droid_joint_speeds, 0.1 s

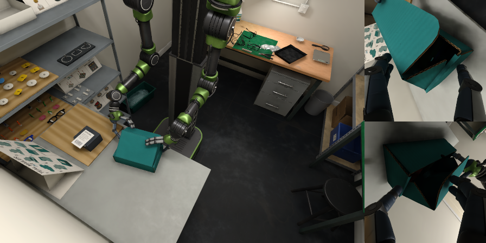R joints 10 -13 90 40 -42 -132, 481 -116 916, 35 85 -39, -64 52 57, 96, tips 0 -57 145, 12 56 146, -12 56 146. L joints -1 -8 98 9 -84 -56, 475 106 914, 42 -65 -64, -36 53 -77, 126, tips 0 75 146, 12 -74 147, -12 -74 146. Torso joints 787. Base. Camera 957 467 1979, -55 -24 -80, -47 88 6

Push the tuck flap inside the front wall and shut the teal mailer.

[0.17, 0.25, -0.51, 0.63, -0.34, -0.39, 0.24, 0.000, 0.000, 0.000, 0.000, 0.000, 0.000, 0.000, 0.000, 0.000, -0.07, 0.01, -0.01, -0.01, 0.01, 0.07, 0.00, 0.000, 0.000, 0.000, 0.000, 0.000, 0.000, 0.000, 0.000, 0.000, 0.000, 0.000, 0.000, 0.00]
